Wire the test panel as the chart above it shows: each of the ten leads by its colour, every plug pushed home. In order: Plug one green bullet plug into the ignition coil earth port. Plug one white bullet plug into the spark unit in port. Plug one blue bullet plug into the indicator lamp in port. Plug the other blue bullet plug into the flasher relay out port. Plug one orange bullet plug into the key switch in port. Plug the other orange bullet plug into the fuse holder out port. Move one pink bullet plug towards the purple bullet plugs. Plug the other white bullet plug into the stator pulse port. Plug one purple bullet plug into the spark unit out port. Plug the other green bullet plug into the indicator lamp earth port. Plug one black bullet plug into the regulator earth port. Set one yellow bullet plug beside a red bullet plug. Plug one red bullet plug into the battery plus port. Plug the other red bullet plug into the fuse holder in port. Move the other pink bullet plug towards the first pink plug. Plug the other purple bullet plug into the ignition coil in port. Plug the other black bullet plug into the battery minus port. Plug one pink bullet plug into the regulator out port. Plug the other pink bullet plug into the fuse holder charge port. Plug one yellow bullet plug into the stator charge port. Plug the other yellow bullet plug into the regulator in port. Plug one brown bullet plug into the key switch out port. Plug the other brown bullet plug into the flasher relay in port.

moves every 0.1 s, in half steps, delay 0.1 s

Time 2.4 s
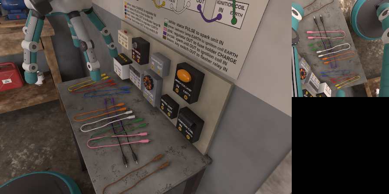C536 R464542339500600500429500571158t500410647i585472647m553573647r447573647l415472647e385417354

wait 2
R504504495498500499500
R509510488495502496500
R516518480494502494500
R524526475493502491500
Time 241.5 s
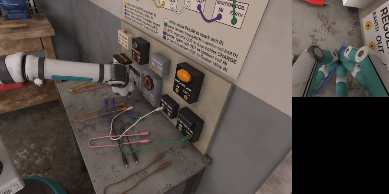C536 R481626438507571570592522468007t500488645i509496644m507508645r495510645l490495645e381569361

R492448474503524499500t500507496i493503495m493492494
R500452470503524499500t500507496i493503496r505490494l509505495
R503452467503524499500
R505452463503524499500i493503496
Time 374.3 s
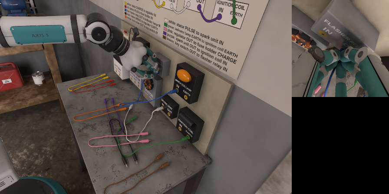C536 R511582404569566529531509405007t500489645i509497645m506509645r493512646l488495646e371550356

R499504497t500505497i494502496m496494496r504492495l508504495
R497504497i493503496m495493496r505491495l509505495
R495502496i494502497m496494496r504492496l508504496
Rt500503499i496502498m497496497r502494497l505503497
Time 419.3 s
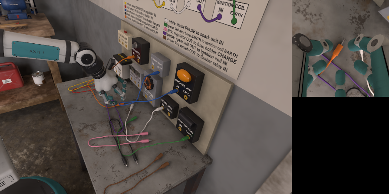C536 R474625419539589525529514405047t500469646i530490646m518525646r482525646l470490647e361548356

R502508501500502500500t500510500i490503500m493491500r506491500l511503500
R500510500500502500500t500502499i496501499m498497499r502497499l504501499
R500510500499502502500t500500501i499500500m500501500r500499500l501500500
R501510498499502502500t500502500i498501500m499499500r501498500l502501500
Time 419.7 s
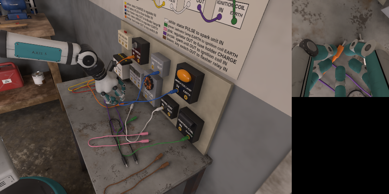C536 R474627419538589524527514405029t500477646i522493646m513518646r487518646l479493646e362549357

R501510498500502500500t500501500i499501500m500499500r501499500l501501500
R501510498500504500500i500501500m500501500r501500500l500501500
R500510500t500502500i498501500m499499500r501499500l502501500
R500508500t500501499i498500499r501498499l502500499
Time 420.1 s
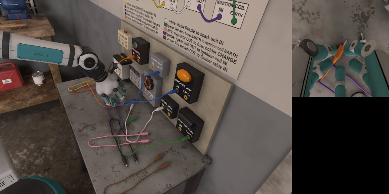C536 R474630419538590523525514404028t500478646i521494646m513519646r488517646l479494646e364549358

R500508500t500504498i494502497m496495497r504494497l507502497
R501510498t500501500i499500500m499499500r500499500l501500500
R501510498t500499500r500500501l500500501
R501510498t500502500i497501499m498497499r502498499l503501499
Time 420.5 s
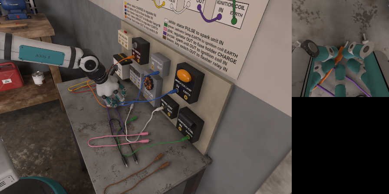C536 R475632419538590523525514404022t500481645i518494645m511516645r489514645l483494645e364549358

R501508498t500500501i500500501m500500501r500500501l500500501
R504504501t500502501i498501501m499497501r501499501l501500501
R508500503501500498500t500499501i501500501m501501501r500500501l500500501
R509500503501500496500t500504498i494502497m497495497r504495497l506502497
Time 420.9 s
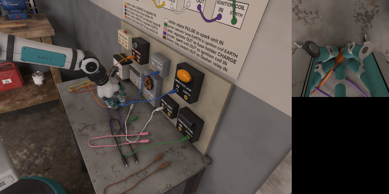C536 R475634420538590523525514404021t500481646i517495646m511515647r490514647l483495647e365549359

R509498503502500494500t500501500i499500500m499499500r500499500l501500500
R509498503504500495500t500501500i499500500m499499500r501498500l502501500
R509498503t500503499i496501498m497496498r503496498l505502498
R509498503501500496500t500507496i490503494m494492494r506491494l510504494
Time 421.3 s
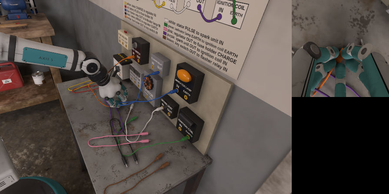C536 R478634421541588525525515404016t500483646i515495646m510513646r491512646l486495646e366549359

R507498505502500494500t500505497i492502496m495494496r505493495l507503495
R505498504505500491500t500504498i495502497m497495497r503493496l506504496
R504496501509500488500i495502498m496495498r504492496l507504496
R504496501509500486500m496495497
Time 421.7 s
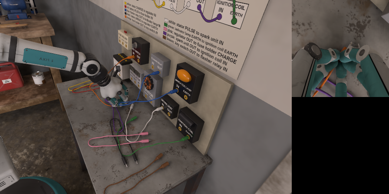C536 R480634422545585527526516405009t500487644i509496643m507509643r494511644l490495644e366550359

R504496501509500486500
R502498501507500486500t500497503i507499504m503505503r496503502l494501503
R503500499507500486500t500494503i509498504m505507503r494505502l490500503
R501500498509500486500t500493502i510497503m505508503r494506502l487499503
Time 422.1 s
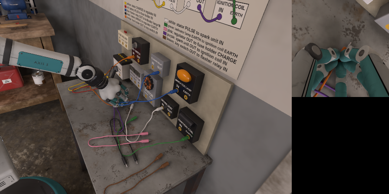C536 R481633423554578532528519406012t500485646i512496645m508511645r493511646l487495646e363549358

R499500497509500488500l491498501
R499502497505500491500r498503500l497499500
R499504497m501501500
R499506497l498499501
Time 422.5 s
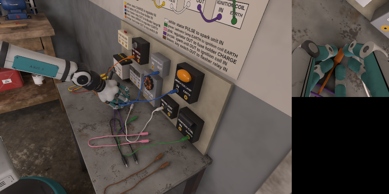C536 R481633423560572535529522407025t500479647i520493647m512517647r489516646l481494646e361548356

hold
Rr498502501l496499502
hold
Rr497503502l495500502
hold
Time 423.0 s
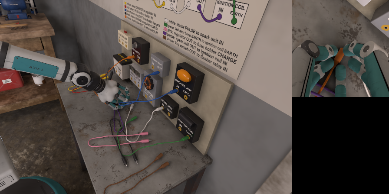C536 R481634423560572536529522407025t500479647i520493647m512517647r489516646l482493646e361548356

R500506500t500502500i497501500m499498500r499500502l498500502
Rt500505500i495502500m497496500r501497501l502501501
R500508500t500505500i495502500m497496500r501497501l503502501
Rt500505500i494502500m497495500r502496501l503502501
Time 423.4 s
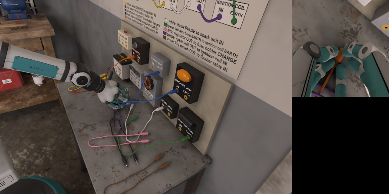C536 R481634423560572535529522407019t500482647i517494647m511515647r491514646l484494646e361548356

Rt500505500i494502500m497495500r501496501l503502501
R501504498t500502499i497501498m498498498r500498499l501502499
Rt500505497i492503496m495494496r503493496l506504497
Rt500509495i489504493m493490493r505490493l511505494
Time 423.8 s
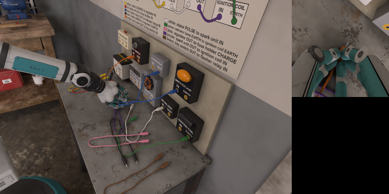C536 R481634423560572535529522407011t500487646i512496646m508511646r494511646l488494646e361548357

Rt500509496i488504494m492490494r506489494l511506494
Ri490503494m493491494r506489494
Rl510505494
hold
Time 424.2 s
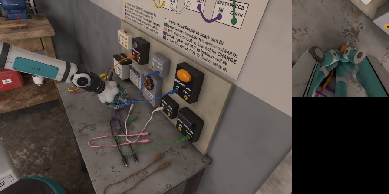C536 R481635423560572535529521407006t500489646i509497645m507509645r495510646l490495646e361548357

hold
R501498498
hold
R500496500
R500494500
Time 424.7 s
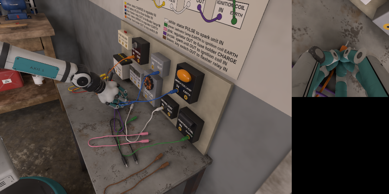C536 R481635423560572535529521407006t500489646i508497645m507509645r495509646l490495646e361548357

hold
R498494499
hold
R501494498
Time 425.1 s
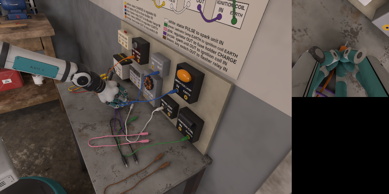C536 R481634423560572535529521407006t500489646i508497645m507509645r495510646l490495646e361548357

R501494498
R501492498
R499490497
R499488497
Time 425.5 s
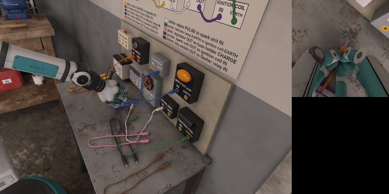C536 R481633423560572535529521407006t500489646i508497645m507509645r495510646l490495646e361548356

R501488498
R501490498
hold
hold
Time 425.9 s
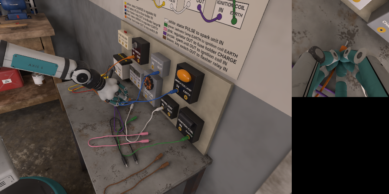C536 R481631423560572535529521407006t500489646i508497645m507509645r495510646l490495646e360548356

hold
R495492496
R490484492
R483474488
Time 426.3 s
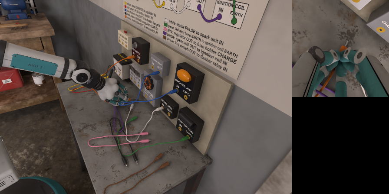C536 R481630423560572535529521407006t500489646i508497645m507509645r495510646l490495646e360548356

R480466484
R483460483
R483462483
R482462485
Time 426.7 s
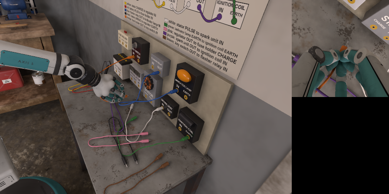C536 R477624420560572535529521407006t500489646i508497645m507509645r495510646l490495646e354547353

R481460487
R483458488
R486458486
R486458486
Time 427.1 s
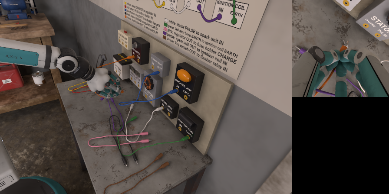C536 R473615417560572535529521407006t500489646i508497645m507509645r495509646l490495646e348547349

R487460489
R488458491
R489456496
R490454498
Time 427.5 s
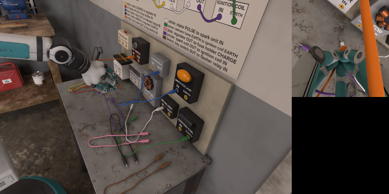C536 R471607415560572535529521407006t500489646i508497645m507509645r495510646l490495646e344547347

R490454498
R490456498
R491460497
R493468495
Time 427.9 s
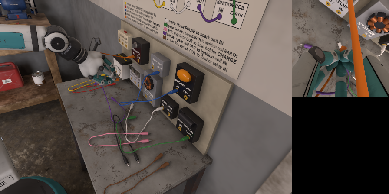C536 R469598416559573534529520406006t500489646i508497645m507509645r495509646l490495646e342547346

R493474495
hold
R491488495
hold
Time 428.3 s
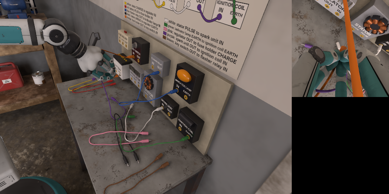C536 R469594416559574533528519406006t500489646i508497645m507509645r495509646l490495646e342547346

hold
hold
hold
hold
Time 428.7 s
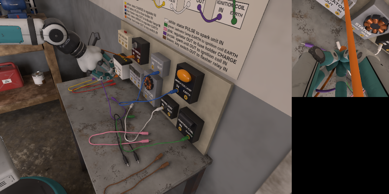C536 R468594416559574532528519406006t500489646i508497645m507509645r495509646l490495646e342547346

R495490496
hold
hold
hold
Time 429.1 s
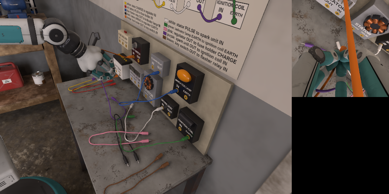C536 R468594416559574532528519406006t500489646i508497645m507509645r495509646l490495646e342547346

hold
hold
hold
hold
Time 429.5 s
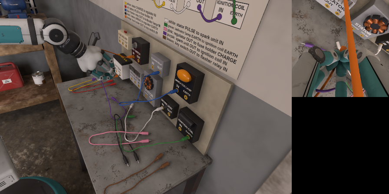C536 R468594416559574532528519406006t500489646i508497645m507509645r495509646l490495646e342547346

hold
hold
hold
hold
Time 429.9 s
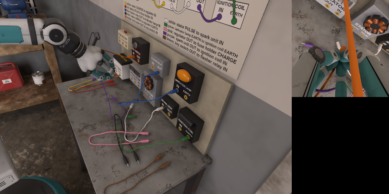C536 R468594416559574532528519406006t500489646i508497645m507509645r495509646l490495646e342547346

hold
hold
hold
hold
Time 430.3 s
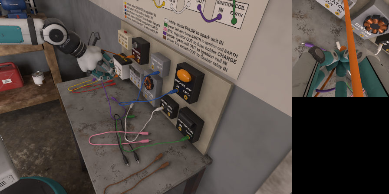C536 R468594416559574532528519406006t500489646i508497645m507509645r495509646l490495646e342547346

R499496497
R504502501
R509510505506498494500
R512520507502498494500
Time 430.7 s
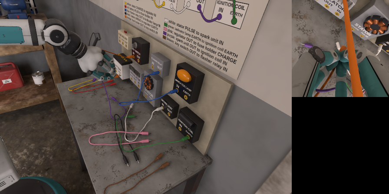C536 R469595416559574533528520406006t500489646i508497645m507509645r495509646l490495646e343547347

R513528505496498492500
R511532504491498490500
R509532503486500491500
R510532502486500491500
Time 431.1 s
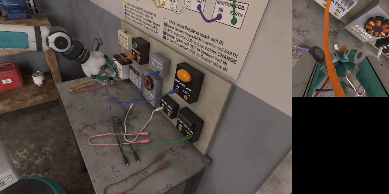C536 R472600417562572531530515406006t500489646i508497645m507509645r495509646l490495646e345547348

R509532503486500491500
R509530503486500491500
R508530501484500490500
R508528496483500489500
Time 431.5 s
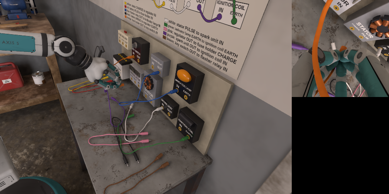C536 R474608418567570523530502405006t500489646i508497645m507509645r495509646l490495646e348547349

R508526496481500489500
R506528496481500489500
R507528498481500487500
R507526498483500488500
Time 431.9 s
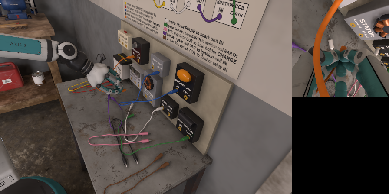C536 R476614417573567513530486406006t500489646i508497645m507509645r495509646l490495646e350547351

R505524498483500489500
R506520496484500492500
R505516498489500494500
R503510499493500495500
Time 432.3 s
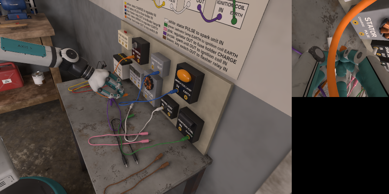C536 R478620417578562505529472408006t500489646i508497645m507509645r495509646l490495646e353547354

R501504498
R501500498
hold
hold
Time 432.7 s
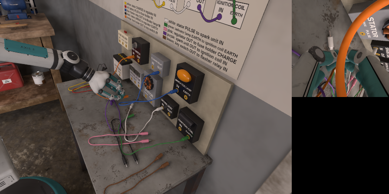C536 R478621417579561503528468409006t500489646i508497645m507509645r495509646l490495646e354547355

hold
R503500499497500497500
R509502499495500496500
R511506500496500499500
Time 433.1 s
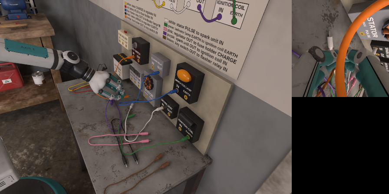C536 R479621417580560503528467410006t500489646i508497645m507509645r495509646l490495646e355547355

R509506499496502499500
R508506501495502496500
R508504501495500496500
R508504501495500496500
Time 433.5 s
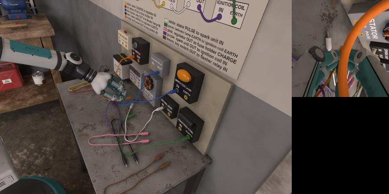C536 R481623417581559500526463411006t500489646i508497645m507509645r495509646l490495646e357548357

R508504501495500496500
R508504501494500498500
R508504501494500498500t500500501i502499502m500501502r498500501l499502501
R510504502495500496500t500501499i499501499m499499499r501497498l502502498
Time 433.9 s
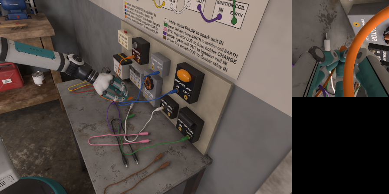C536 R483624418582557498526459412006t500489646i508497645m507509645r495509646l490495646e359548359

R511504500t500500501i502500500m500500501r499500500l500501500
R510502497t500501500i501500500m499499500r499498500l501502500
R510502495502500501500
R510502495
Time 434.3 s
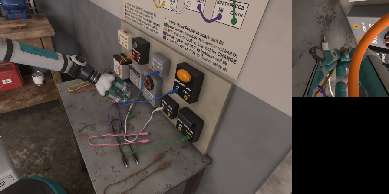C536 R485625418583556496525457413010t500488647i511497646m508510647r493511647l488495647e361549361

R510502495502500501500i499500500r501499499
R511500493504500501500
R511500493504500501500
R511500493503500503500
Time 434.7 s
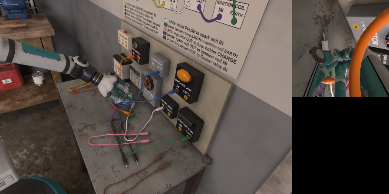C536 R488626417583556497525459413009t500488647i512496647m507510647r493510647l488496647e363549361

R508500495505500504500
R508500495506500502500l501500499
R511500493506500502500
R511500493505500504500
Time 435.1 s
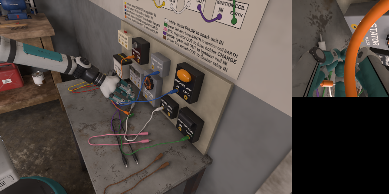C536 R490626417581558499526462411009t500488647i511497647m507510647r493510647l488496647e364549361

R510500495505500504500
R508500495507500505500
R506500494512500507500
R502498494516500508500
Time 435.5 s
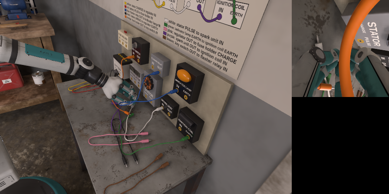C536 R492627416580561502527467410009t500488647i511497647m507510647r493510647l488496647e365549361

R502498494516500510500
R503500492514500509500
R504500495514500507500
R502500494514500507500
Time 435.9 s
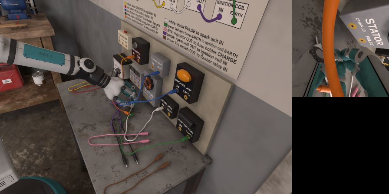C536 R493627415575565509529479407009t500488647i511497647m507510647r493510647l488496647e365549360

R502498494512500507500
R502498494511500506500
R503498497507500505500
hold
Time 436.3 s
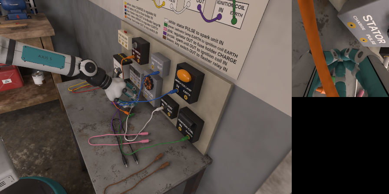C536 R493627414572568515530489405009t500488647i511497647m507510647r493510647l488496647e365549359

hold
R499498497
R499498497502500501500
hold
